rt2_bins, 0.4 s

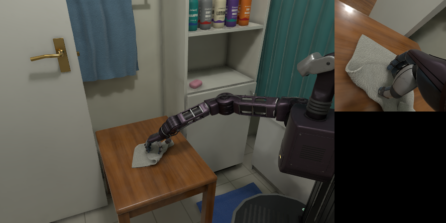R 680 -23 529, 3 0 -100, 99 13 3, 41, tips 13 12 105, 18 66 105, 3 66 105, -10 67 102, -23 69 92. Camera 239 829 1299, 34 -80 -49, -92 -38 -2

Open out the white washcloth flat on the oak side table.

0 127 128 121 129 129 127 119 129 127 128 128 128 128 128 128 128 128 128 128 128 128 128
